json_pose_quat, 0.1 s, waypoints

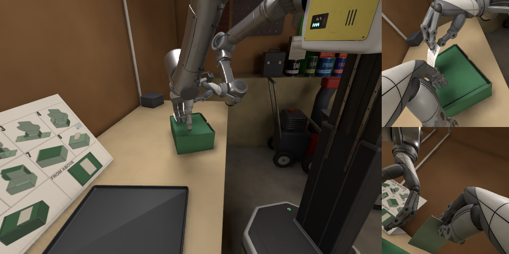R 524 -231 1031, 85 3 -53, 53 1 85, 0, tips 17 43 134, 25 54 135, 6 57 134, -11 51 130. L 552 -93 984, -9 9 -99, -6 99 10, 75, tips 11 -5 134, 25 -96 136, 6 -97 135, -11 -97 131. Camera 636 527 1263, -14 -89 -43, -98 17 -4
{"right": {"position": [0.524, -0.231, 1.031], "rotation": [0.337, 0.609, 0.626, 0.350], "gripper": 0.000, "thumb": [0.017, 0.043, 0.134], "index": [0.025, 0.054, 0.135], "middle": [0.006, 0.057, 0.134], "ring": [-0.011, 0.051, 0.130]}, "left": {"position": [0.552, -0.093, 0.984], "rotation": [0.041, 0.033, -0.997, -0.048], "gripper": 0.075, "thumb": [0.011, -0.005, 0.134], "index": [0.025, -0.096, 0.136], "middle": [0.006, -0.097, 0.135], "ring": [-0.011, -0.097, 0.131]}}

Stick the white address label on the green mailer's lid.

{"right": {"position": [0.524, -0.232, 1.031], "rotation": [0.336, 0.609, 0.627, 0.350], "thumb": [0.014, 0.051, 0.131], "index": [0.024, 0.048, 0.132], "middle": [0.007, 0.055, 0.134]}, "left": {"position": [0.552, -0.093, 0.983], "rotation": [0.042, 0.034, -0.997, -0.046]}}
